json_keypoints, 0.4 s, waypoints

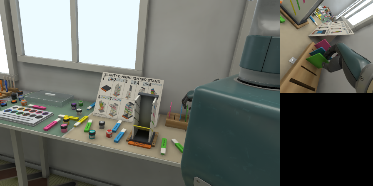R 476 -635 126, 31 -12 -94, 82 53 20, 15, tips 15 32 124, 23 62 125, 6 62 125, -10 40 66, -21 39 59. Base. Camera 0 347 542, 63 -70 -32, -72 -69 8
{"arm": {"points": [438.4, -620.7, 239.2, 461.1, -644.7, 122.4, 490.2, -626.1, 129.6], "thumb": [15.3, 31.6, 124.1], "index": [23.5, 62.1, 125.2], "middle": [5.9, 61.7, 125.1], "ring": [-9.6, 40.1, 66.1], "little": [-21.4, 39.2, 59.5]}, "base": [0.0, 0.0, 0.000]}

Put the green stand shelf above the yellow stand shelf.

{"arm": {"points": [439.1, -620.4, 236.3, 464.3, -642.8, 120.2, 488.2, -627.5, 126.1], "thumb": [15.3, 35.6, 124.1], "index": [23.5, 58.1, 125.2], "middle": [5.9, 56.7, 125.1], "ring": [-9.6, 40.1, 65.9], "little": [-21.4, 39.6, 59.0]}, "base": [0.1, 0.0, 0.000]}
